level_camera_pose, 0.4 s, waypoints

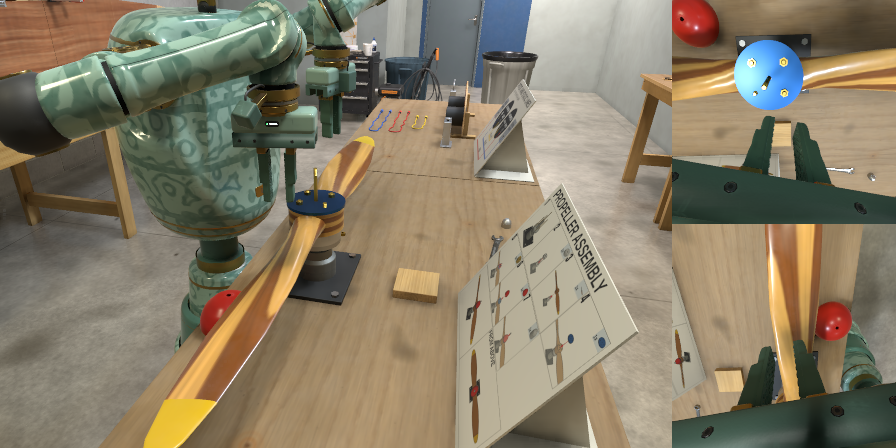R -82 265 640, 0 100 0, -100 0 5, 21. L -8 247 920, 0 100 0, 48 0 88, 21. Base. Camera 1433, 0 44 90, 100 0 0
R480566410500600500400500505021 L498562480500600500548500588021 B500500500

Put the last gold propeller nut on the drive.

R480566410500600500400500506021 L498562480500600500547500588021 B496517470
